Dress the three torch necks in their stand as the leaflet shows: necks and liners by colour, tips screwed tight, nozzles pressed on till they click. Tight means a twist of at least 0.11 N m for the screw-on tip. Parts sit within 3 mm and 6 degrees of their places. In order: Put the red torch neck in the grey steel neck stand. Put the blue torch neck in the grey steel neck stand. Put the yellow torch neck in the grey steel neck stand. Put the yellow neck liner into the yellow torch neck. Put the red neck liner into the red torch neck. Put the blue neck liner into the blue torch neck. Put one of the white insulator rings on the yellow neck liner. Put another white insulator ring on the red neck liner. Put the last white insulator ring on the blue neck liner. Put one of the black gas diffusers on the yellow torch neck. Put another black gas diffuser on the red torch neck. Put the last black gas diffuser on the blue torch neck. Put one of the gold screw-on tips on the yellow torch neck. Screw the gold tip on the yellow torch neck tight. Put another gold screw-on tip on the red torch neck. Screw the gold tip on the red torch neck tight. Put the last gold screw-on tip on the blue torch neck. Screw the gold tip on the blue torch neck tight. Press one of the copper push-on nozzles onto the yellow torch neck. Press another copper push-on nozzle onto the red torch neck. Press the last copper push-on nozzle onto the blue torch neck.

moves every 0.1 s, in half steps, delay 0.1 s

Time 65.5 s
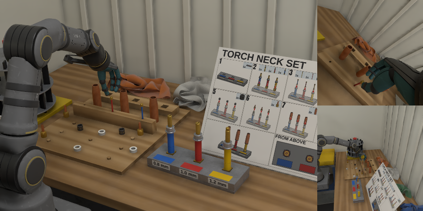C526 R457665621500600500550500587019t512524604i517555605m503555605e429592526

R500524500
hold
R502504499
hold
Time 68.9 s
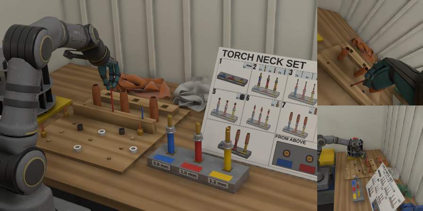C526 R459656619501600500550500586002t513531605i518547604m504545603e428590520

R592444404
R596452398
R600456395
R600458395
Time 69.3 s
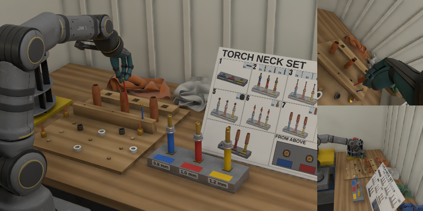C526 R473647605501600500550500587002t513531605i518547604m504544603e426588511

R601462395
R601462395
R601464395
R601464393
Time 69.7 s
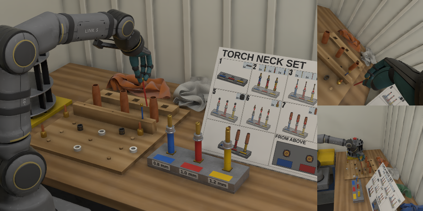C526 R488641589501600500550500587002t513531605i518547604m504544603e425587507

R601466393
R601466393
R601466395
R598468398
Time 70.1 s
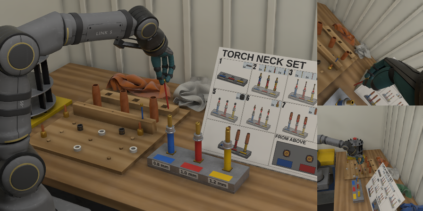C526 R501636575501600500550500587002t513531605i518547604m504544603e426587506

R592470404500500500500
R577476418
R559480438
R539488460
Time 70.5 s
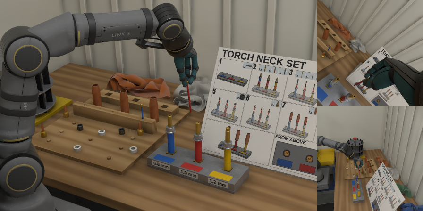C526 R517631559500600500550500587002t513531605i518547604m504544603e434588507

hold
hold
hold
hold
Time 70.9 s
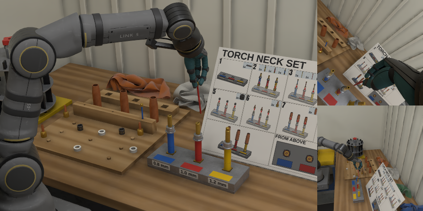C526 R520630555500600500550500587002t513531605i518547604m504544603e435589507

hold
hold
hold
R499500502
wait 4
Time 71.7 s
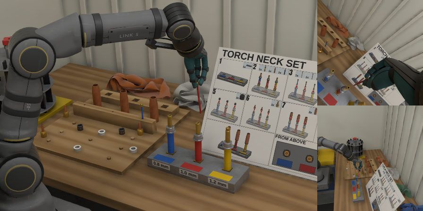C526 R520630555501600500550500587002t513531605i518547604m504544603e435589507

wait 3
R502500501499500502500
R504502501496500509500
R504504501494500514500
R504506501491500519500
R504508501492500517500
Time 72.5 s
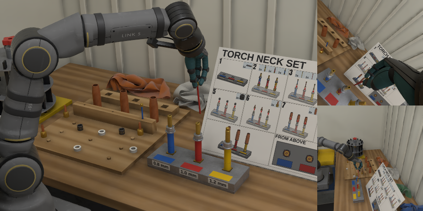C526 R520630555497600499550503587002t513531605i518547604m504544603e437589508

R502510501
R502512501
R501514502499500502500
R501516502
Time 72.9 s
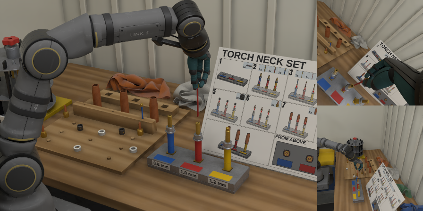C526 R520632555490599495550509586002t513531605i518547604m504544603e441591509

R501516502
R500516500
R502514499
R502512499
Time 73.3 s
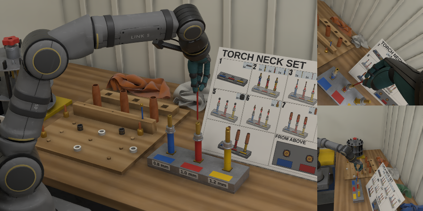C526 R520634555490599495549510586002t513531605i518547604m504544603e441591509

R502510499
R501510502
R501510502
R501510502
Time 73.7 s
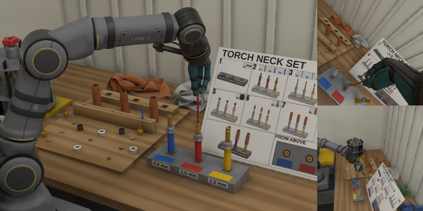C526 R520636555490599495550510586002t513531605i518547604m504544603e441591509

R500510500
R500510500
R500510500
R500508500
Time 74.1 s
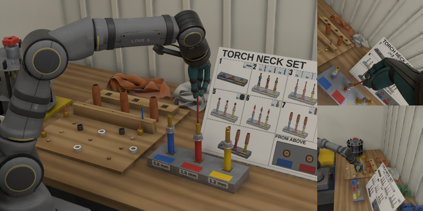C526 R520638555490599495550510586002t513531605i518547604m504544603e440591509

hold
hold
hold
R502512501
R501524502
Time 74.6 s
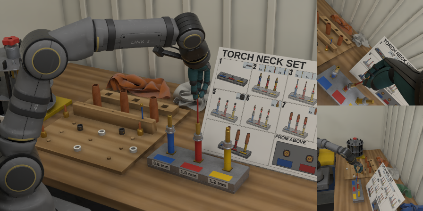C526 R520639555490599495550510586002t513531605i518547604m504544603e440591509

R501542502
R500554500
R500562500
R502564499
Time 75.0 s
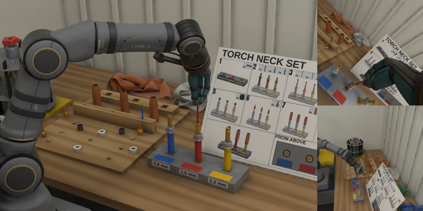C526 R520645555490599495550510586002t513531605i518547604m504544603e441591509

R500558500
R500550500
R500538500
R500526500
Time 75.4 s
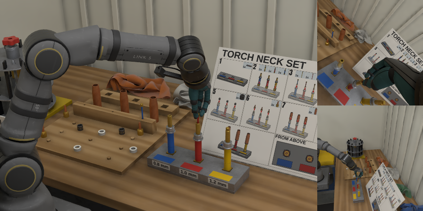C526 R520654555490599495550510586002t513531605i518547604m504544603e442591509

R502516499
hold
hold
hold
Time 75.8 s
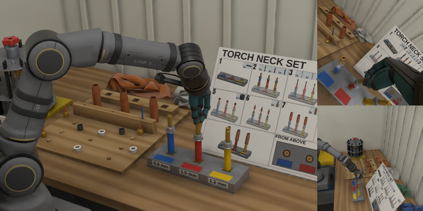C526 R520656555490599495549510586002t513531605i518547604m504544603e442591510

hold
Rt500502500m500499500
R501496502t500501500i500499500m500499500
R499484502t500499500i500501500m500501500
R494472510t500498500i500502500m500502500
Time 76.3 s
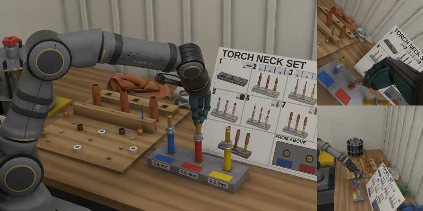C526 R520656555490599495550510586003t513530605i518547604m504544603e442591510

R479468529t500498500i500503500m500503500
R459472555501500498500t500497500i500504500m500504500
R440484581t500494499i500506500m500507501
R426496600503500495500i500505501m500507502
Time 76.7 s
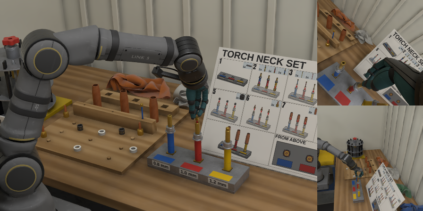C526 R517652560490599495550509586009t513527605i518550604m504548603e439590510

R419506610503500495500i500504501
R415512613504500493500m499503501
R413516613504500493500m499502501
R413518612506500490500
